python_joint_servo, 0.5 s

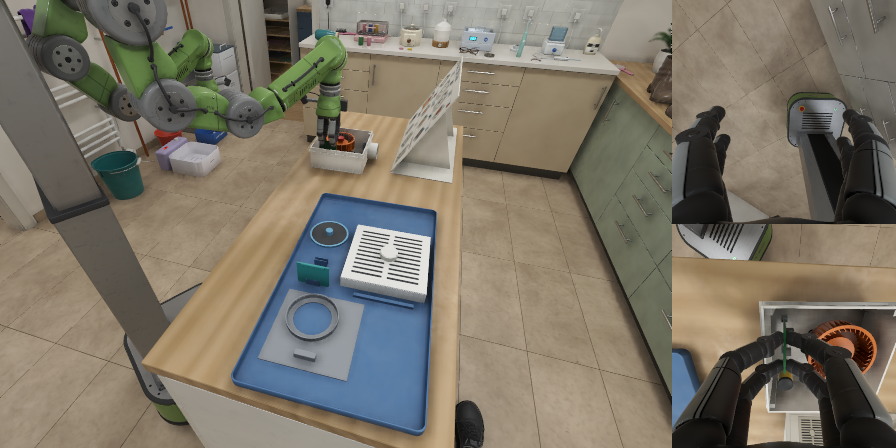R joints -1 6 49 58 121 149 85, 549 -177 89, -1 3 -100, 80 59 1, 0, tips 19 -6 147, 18 8 147, -18 8 146, -18 -7 146. L joints 14 -33 57 91 65 -154 141, 373 268 56, 0 0 -100, 0 -100 0, 126, tips 18 74 147, 18 -74 147, -18 -74 147, -18 74 147. Torso joints 786. Base. Camera -90 -942 581, 51 58 -64, 76 -65 1
right.servo_j([-0.026, 0.099, 0.860, 1.005, 2.110, 2.602, 1.480])
right.gripper.move(0.000)
right.move_thumb(0.019, -0.006, 0.147)
right.move_index(0.018, 0.008, 0.147)
right.move_middle(-0.018, 0.008, 0.146)
right.move_ring(-0.018, -0.007, 0.146)
left.servo_j([0.237, -0.584, 0.996, 1.595, 1.134, -2.683, 2.468])
left.gripper.move(0.126)
left.move_thumb(0.018, 0.074, 0.147)
left.move_index(0.018, -0.074, 0.147)
left.move_middle(-0.018, -0.074, 0.147)
left.move_ring(-0.018, 0.074, 0.147)
torso.move(0.786)
base.move(0.000, 0.000, 0.000)

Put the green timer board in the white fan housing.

right.servo_j([-0.076, 0.273, 0.789, 0.753, 1.977, 2.639, 1.467])
right.move_thumb(0.019, 0.002, 0.144)
right.move_index(0.018, -0.002, 0.142)
right.move_middle(-0.018, -0.002, 0.142)
right.move_ring(-0.018, 0.001, 0.143)
left.servo_j([0.237, -0.580, 0.996, 1.590, 1.134, -2.683, 2.468])
